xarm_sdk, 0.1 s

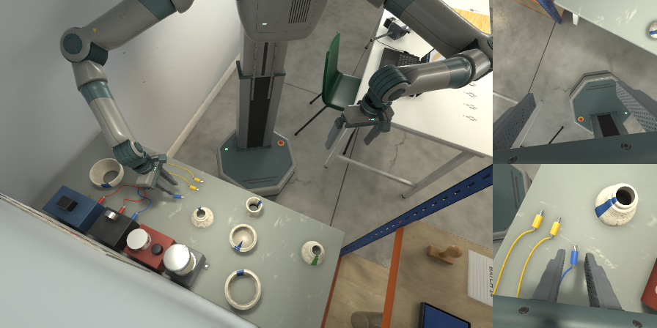R 462 -461 93, 10 33 -94, 96 -29 0, 31. L 493 169 337, 0 0 -100, 0 -100 0, 128. Base. Camera 913 -267 1034, -48 11 -87, 15 99 4
right.set_servo_cartesian([462.4, -460.7, 93.3, -180.0, -20.3, 73.0])
right.set_gripper_position(207)
left.set_servo_cartesian([493.2, 168.6, 336.8, -179.9, 0.1, -0.1])
left.set_gripper_position(850)
base.move(0.0, 0.0, 0.0)

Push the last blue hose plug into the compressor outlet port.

right.set_servo_cartesian([464.4, -461.5, 50.9, -180.0, -20.3, 73.9])
left.set_servo_cartesian([493.6, 168.3, 336.5, -180.0, 0.2, 0.0])
